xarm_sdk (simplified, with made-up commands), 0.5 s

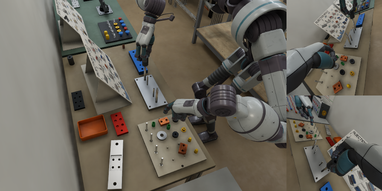R 591 97 193, 0 3 -100, 68 73 2, 23, tips 22 37 152, 34 80 154, 8 80 154. L 508 486 141, 0 0 -100, -82 57 0, 0, tips 44 -96 117, 40 -137 149, 8 -50 80. Base. Camera 756 941 885, -12 -64 -76, -98 18 0
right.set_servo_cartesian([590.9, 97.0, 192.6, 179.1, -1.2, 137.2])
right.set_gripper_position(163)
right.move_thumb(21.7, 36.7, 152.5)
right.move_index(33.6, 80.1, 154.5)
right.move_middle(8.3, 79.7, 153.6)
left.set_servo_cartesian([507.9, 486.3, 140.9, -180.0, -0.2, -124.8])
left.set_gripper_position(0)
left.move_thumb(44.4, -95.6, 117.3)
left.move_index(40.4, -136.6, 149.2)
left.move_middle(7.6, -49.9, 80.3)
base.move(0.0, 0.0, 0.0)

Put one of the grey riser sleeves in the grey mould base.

right.set_servo_cartesian([591.8, 98.7, 139.0, 179.1, -1.1, 137.2])
right.set_gripper_position(55)
right.move_thumb(22.7, 53.8, 147.5)
right.move_index(31.7, 70.0, 151.5)
right.move_middle(8.4, 71.8, 150.7)
left.set_servo_cartesian([507.9, 486.3, 140.8, -180.0, -0.2, -124.8])
left.move_thumb(44.0, -96.3, 117.5)
left.move_index(40.4, -136.4, 149.3)
left.move_middle(7.6, -49.5, 80.6)
base.move(0.0, -0.1, 0.0)
